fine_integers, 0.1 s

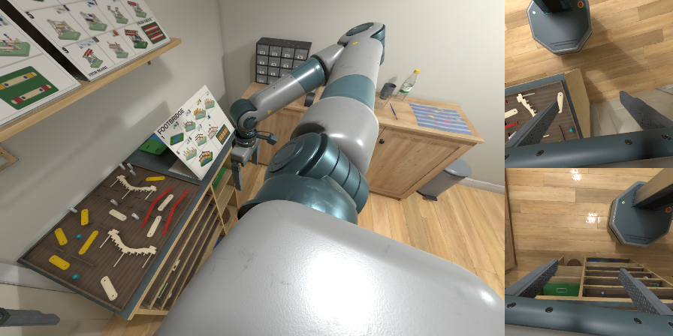R 285 -453 176, 0 0 -100, 0 100 0, 128. L 487 187 203, 0 0 -100, 0 100 0, 128. Base. Head -65 50. Camera 86 -74 724, 27 -58 -77, -91 -42 0
28487,-45253,17609,4,-31387,-34,12800,48723,18674,20285,3,-31399,-22,12800,0,0,0,-11333,8740

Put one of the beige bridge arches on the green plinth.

28456,-45231,17639,2,-31408,1,12800,48691,18720,20293,1,-31406,-4,12800,143,-3181,661,-11329,8740
